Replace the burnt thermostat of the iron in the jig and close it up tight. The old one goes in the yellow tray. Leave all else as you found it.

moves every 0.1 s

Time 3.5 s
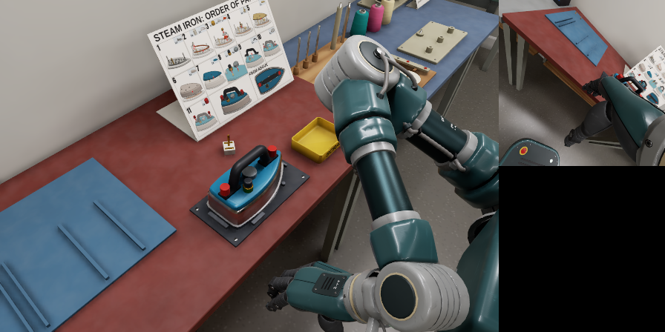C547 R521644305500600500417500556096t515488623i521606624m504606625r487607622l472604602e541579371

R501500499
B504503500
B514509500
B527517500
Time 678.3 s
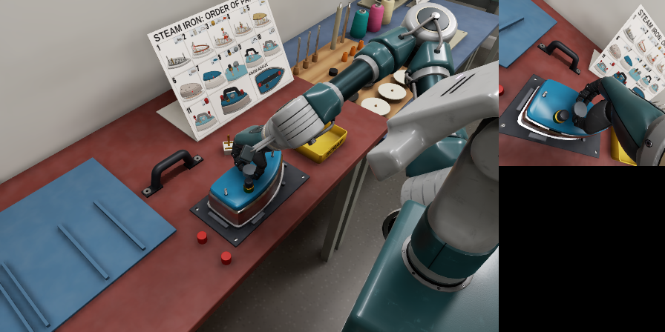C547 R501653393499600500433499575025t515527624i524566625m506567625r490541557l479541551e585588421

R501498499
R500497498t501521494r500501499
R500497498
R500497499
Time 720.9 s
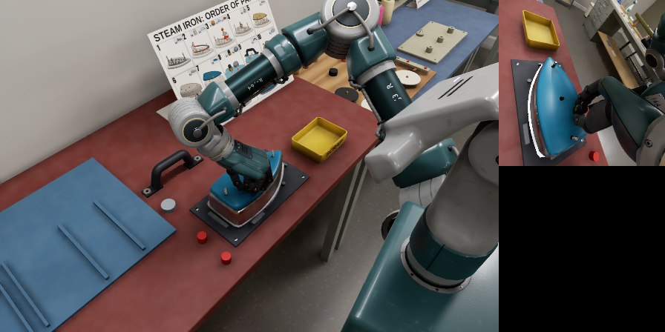C547 R500654382500600500599500511016t515529624i524559625m506560625r490541558l479540552e542575406

R500499499500481500500r500501499l500501499
R500499499501481500500e499496497
R500499499501482501500
R500499499500482500500
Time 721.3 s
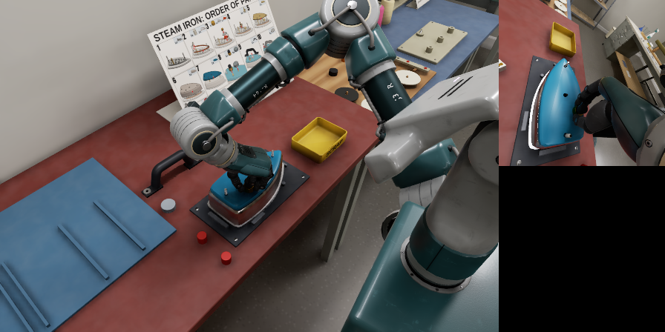C547 R500654382499600500592500539016t515529624i524559625m506560625r490542557l479541552e542574405

R500499499500481500500
R500500499500481500500
R500499499500481500500
R500499499500481500500e504496499
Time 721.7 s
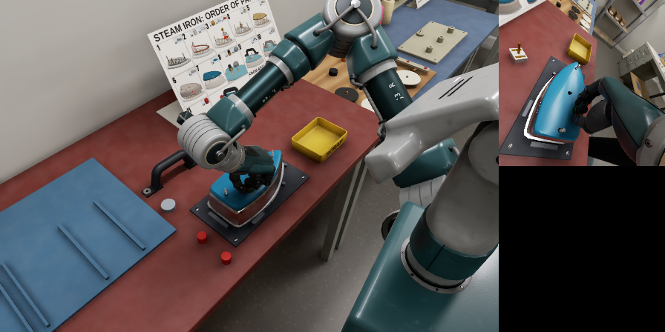C547 R500654382500600500578500563016t515529624i524559625m506560625r490542557l479541552e543574405

R500499499501481500500
R500499499501482501500
R500499499500482501500
R500499499500481500500
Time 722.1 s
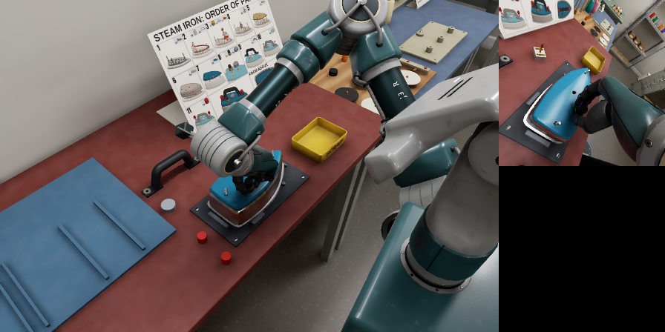C547 R500654382499600500557501582016t515529624i524559625m506560625r490542557l479541552e545572406

R500499499500481500500
R500499499500481500500
R500499498500486500500
R500499498500493500500
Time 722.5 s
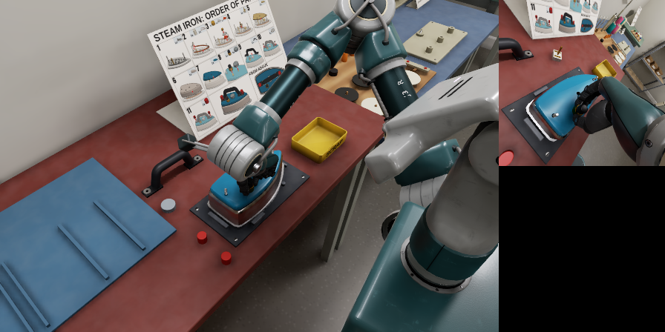C547 R500654382500600500534501594016t515529624i524559625m506560625r490542557l479541552e548573407

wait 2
Rt500505499m500497499
Rt500502500i500499500m500499500
Rt500499500i500501500m500501500
Rt500499500i500501500m500501500
Rt500498500i500502500m500502500
Rt500497500i500502500m500502500
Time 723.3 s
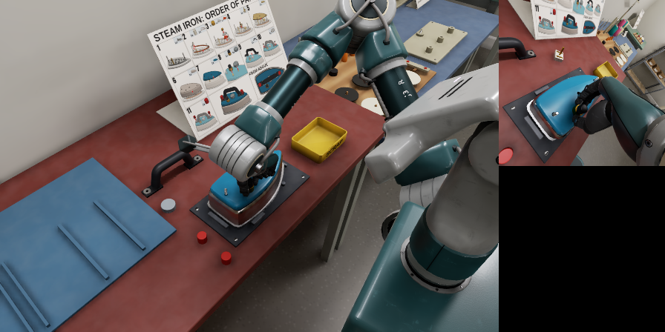C547 R500654382500600499532501595020t515527624i524562625m506562626r490542557l479541552e548573407

Rt500496500i500504500m500504500
Rt500498500
Rt500501500i500505500m500505500r500500503l500499503
Rt500501500i500504500r500499504
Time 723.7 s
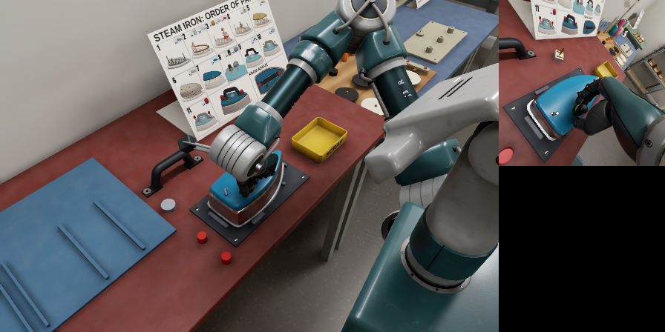C547 R500654382500600499532501595027t515525624i524567625m506567626r490542559l478541553e548573407

Rm500503500
Rr500497504l501498503
R500500499500502500500l501498503
R500500499500508500500r500499503l501499503
